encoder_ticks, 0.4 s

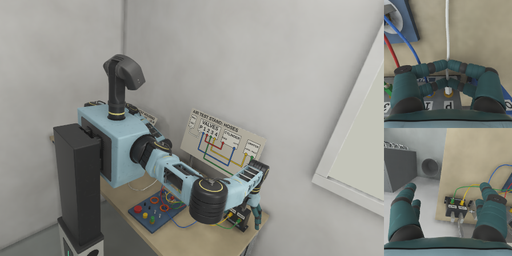R joints 66 108 -71 112 -85 84 83, 323 -507 218, 0 0 -100, -21 98 0, 112, tips 19 -66 131, 19 66 131, -19 66 131, -19 -66 131. L joints 77 25 -108 105 66 -71 -4, 397 43 45, 10 0 -99, 2 100 1, 0, tips 19 5 110, 19 -7 110, -19 -6 109, -19 6 109. Torso joints 830. Base. Camera -380 -732 856, 72 57 -39, 66 -73 15
2804,3279,1237,3326,1085,3003,2992,112,19,-66,131,19,66,131,-19,66,131,-19,-66,131,2923,2327,824,3239,2794,1238,1999,0,19,5,110,19,-7,110,-19,-6,109,-19,6,109,830,0,0,2048

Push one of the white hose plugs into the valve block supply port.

2803,3275,1237,3323,1084,3005,2992,111,19,-66,131,19,66,131,-19,66,131,-19,-66,131,2922,2324,827,3220,2801,1242,1983,0,19,-1,105,19,2,103,-19,2,103,-19,-2,103,830,0,0,2048
